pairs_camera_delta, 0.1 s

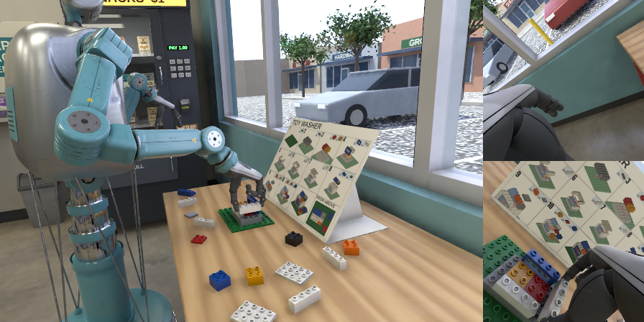R 23 122 844, 7 97 24, 95 -14 29, 39, tips 15 10 124, 16 82 125, 6 45 63. L -317 -150 1309, 7 97 24, -73 21 -65, 96, tips 15 12 123, 21 -106 124, 4 -106 125. Base. Camera 385, -7 -97 -24

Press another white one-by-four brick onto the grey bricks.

R: position x=+1 y=+9 z=+3 rotation rx=-0.1 ry=+0.0 rz=-0.2 grip=-15 thumb thumb_x=+1 thumb_y=+27 thumb_z=-4 index index_x=+2 index_y=-27 index_z=-5 middle middle_x=+0 middle_y=+0 middle_z=+0 | L: position x=+0 y=+0 z=+0 | base forward=+0 left=+0 turn_left=+0.0
